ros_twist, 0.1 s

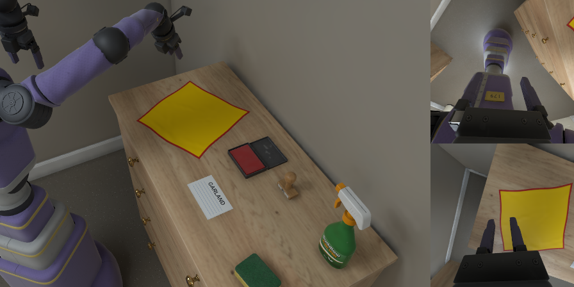R 492 -352 1028, 37 -13 -92, -31 -95 1, 26. L 225 -35 1108, 0 0 -100, 0 -100 0, 68. Camera -471 -773 1756, 65 19 -74, 30 -95 1

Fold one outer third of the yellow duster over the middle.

right_twist: {linear: {x: 0.118, y: -0.042, z: -0.016}, angular: {x: -0.06, y: -0.17, z: -0.10}}
right_gripper: {position: 0.026}
left_twist: {linear: {x: 0.000, y: 0.000, z: 0.000}, angular: {x: 0.00, y: 0.00, z: 0.00}}
left_gripper: {position: 0.068}
